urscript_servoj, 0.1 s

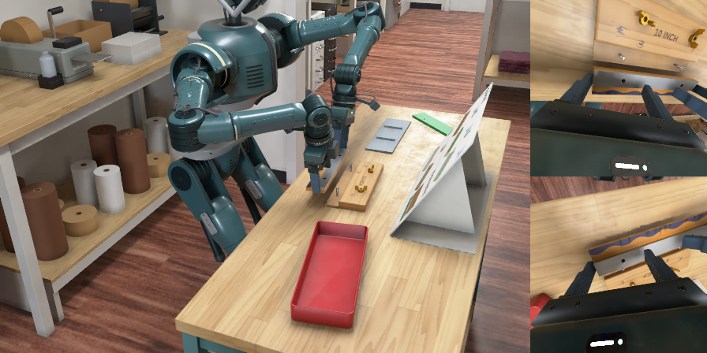R joints 80 62 -78 107 -80 84 -145, 431 -238 69, -5 28 -96, -15 95 29, 86. L joints 107 12 -110 101 -77 55 94, 404 -67 68, 4 -28 -96, 15 -95 29, 87. Torso joints 360. Base. Camera 991 -1452 760, -46 76 -46, 86 50 -3
servoj([1.3914, 1.0762, -1.3693, 1.8631, -1.4021, 1.4676, -2.5223]) # right
rq_move(55) # right
servoj([1.8671, 0.2063, -1.9181, 1.7639, -1.3458, 0.9572, 1.6337]) # left
rq_move(54) # left
set_torso([0.360])
set_base([0.000, 0.000, 0.0000])

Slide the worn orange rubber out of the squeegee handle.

servoj([1.3765, 1.1199, -1.3629, 1.9340, -1.3842, 1.4440, -2.5055]) # right
rq_move(59) # right
servoj([1.8736, 0.2021, -1.9166, 1.8194, -1.3820, 0.9214, 1.7042]) # left
rq_move(57) # left
set_torso([0.361])
